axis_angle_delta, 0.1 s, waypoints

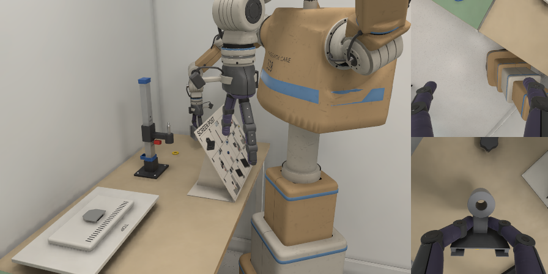R 205 -651 854, 0 0 -100, -15 99 0, 15, tips 0 -15 145, 0 17 146. L 351 347 1200, 0 0 -100, 0 -100 0, 126, tips 0 75 146, 0 -74 147. Base. Camera 558 925 1447, -23 -91 -36, -97 25 -3

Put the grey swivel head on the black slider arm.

right position: 1.4 1.8 0.7; rotation: -0.01 0.01 1.00 13.5; gripper: 0.0; thumb: 0.0 3.0 -1.8; index: 0.0 -4.3 -2.8
left position: 0.0 0.0 0.0; rotation: -0.77 -0.63 0.03 0.1
base: 0.0 0.0 0.0
